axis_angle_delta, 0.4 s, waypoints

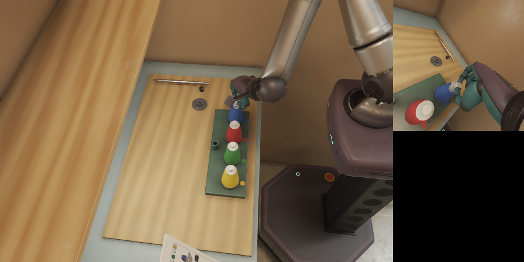R 412 -91 923, 5 -8 -100, 50 -86 9, 4, tips 19 33 106, 18 59 108, 7 45 63, -10 43 56, -22 42 51. Base. Camera 420 578 1758, 11 -54 -83, -99 -13 -5

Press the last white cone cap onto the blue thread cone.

position: 0.0 0.1 -1.9; rotation: -0.35 -0.93 -0.09 0.1; gripper: 0.0; thumb: 0.0 1.1 -0.5; index: 0.2 -1.1 -0.6; middle: 0.0 0.0 0.0; ring: 0.0 0.0 0.0; little: 0.0 0.0 0.0
base: 0.0 0.0 0.0
